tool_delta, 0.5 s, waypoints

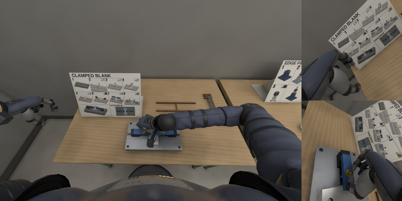R -34 598 229, -2 100 -2, -85 -1 52, 6, tips 17 32 107, 18 60 108, 6 45 63, -10 43 56, -22 42 51. L -434 408 221, 0 100 0, -16 0 -99, 49, tips 15 -15 124, 24 -78 125, 6 -79 125, -10 -40 66, -21 -39 60. Base. Camera 680, 0 80 59, 100 0 0

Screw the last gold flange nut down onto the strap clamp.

R500500501500500514494t502504498i502492497m500500500r500500500l501499501 L500500500500500500501t500500500i500500500m500500500r500500499l500500500
